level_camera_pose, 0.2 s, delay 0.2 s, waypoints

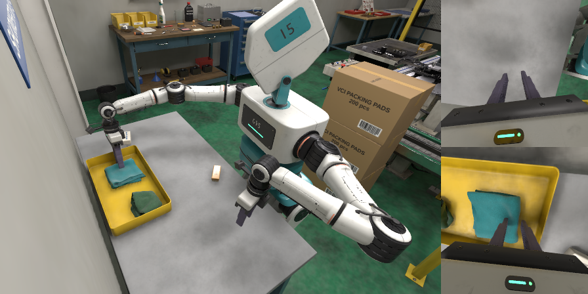R -424 786 839, 7 98 -17, -55 18 82, 37. L 121 703 504, -10 99 9, 64 0 77, 38. Base. Camera 1636, 4 62 78, 100 -6 0
R394697460507598483445518582037 L530676376490599509564500577038 B500500500

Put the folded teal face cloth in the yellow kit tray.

R393697462506598483445517582050
